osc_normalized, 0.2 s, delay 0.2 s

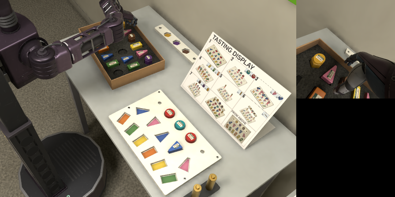R 617 45 89, -1 0 -100, 97 -26 -1, 70, tips 12 -2 105, 20 81 106, 5 81 105, -8 34 56, -18 33 50. Base. Camera -200 -978 1119, 43 45 -78, 73 -69 0

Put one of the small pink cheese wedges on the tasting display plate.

[0.006, 0.007, -0.030, 0.000, 0.000, 0.000, -0.75, 0.000, 0.000, 0.000, 0.000, 0.000, 0.000, 0.000, 0.000, 0.000, 0.000, 0.000, 0.000, 0.000, 0.000, 0.000, 0.000, 0.000, 0.000]
